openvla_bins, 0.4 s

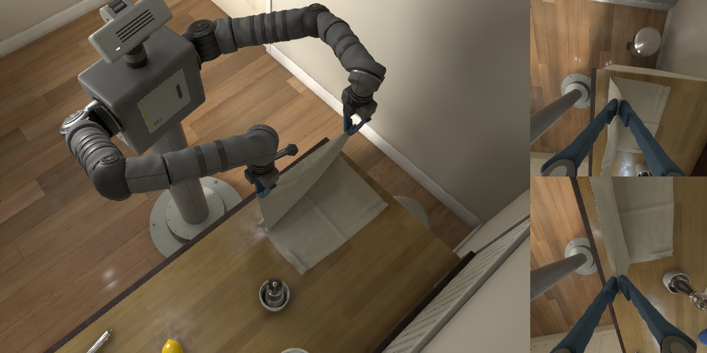R -8 41 1214, 1 46 89, 61 70 -38, 2. L 267 -148 1312, 1 47 88, 61 70 -37, 1. Camera 1315, -1 -47 -88

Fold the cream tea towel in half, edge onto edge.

102 95 137 128 128 128 0 102 95 137 128 128 128 2
